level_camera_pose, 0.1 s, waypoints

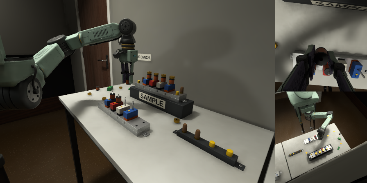R -46 164 687, 0 100 1, 72 0 -69, 24. Base. Camera 1175, 0 32 95, 100 -1 0
R489541422500600501572500431024 B500500500

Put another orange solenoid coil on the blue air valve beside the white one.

R490539412500600500576500434013
